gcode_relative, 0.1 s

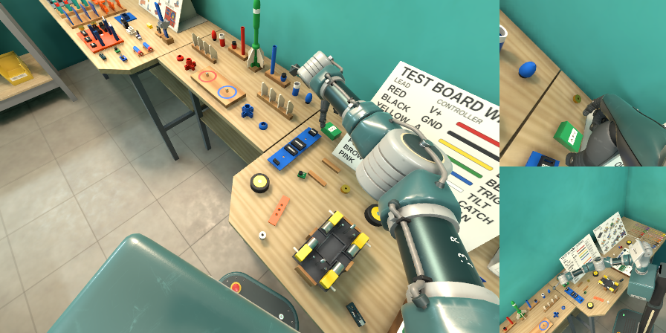R 698 35 821, -13 -24 -96, 89 -46 0, 49, tips 15 3 124, 15 90 125, 6 43 74, -10 40 66, -22 39 60. Base. Head 28 58. Camera 115 32 1354, 46 25 -85, 48 -88 0

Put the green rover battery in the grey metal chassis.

G91 G1 X-0.7 Y-1.5 Z-2.9 A0.0 B0.0 C0.0 S48.5
M100 (thumb) 0.1 1.1 0.0
M100 (index) 0.0 -1.5 0.0
